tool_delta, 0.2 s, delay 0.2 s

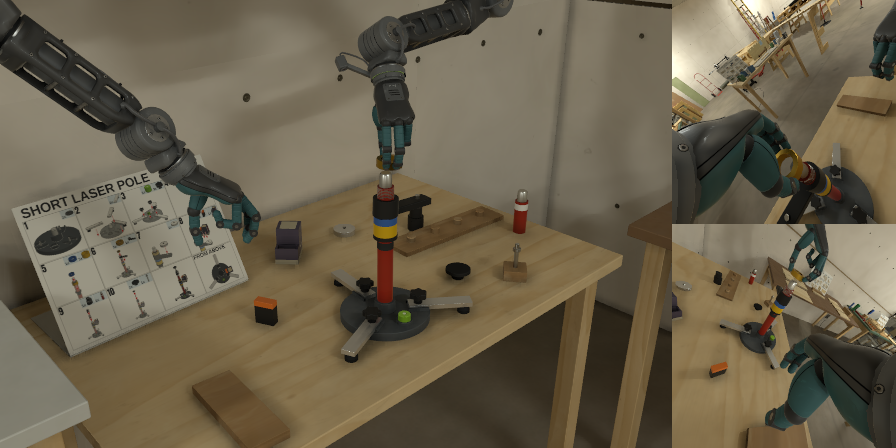R -207 541 1116, -1 100 -1, 98 1 19, 66, tips 15 6 124, 24 87 125, 7 87 125, -10 41 66. L 86 462 1269, 0 100 0, -18 0 98, 41, tips 15 -17 124, 24 -72 125, 6 -74 125, -10 -43 56. Base. Camera 805, -1 42 91, 100 2 0

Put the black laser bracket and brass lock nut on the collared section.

R500500500500500500501t500500500i500501500m500501500r500500500 L503500501500500500485t503478496i498509499m500511497r500500500 B500500500
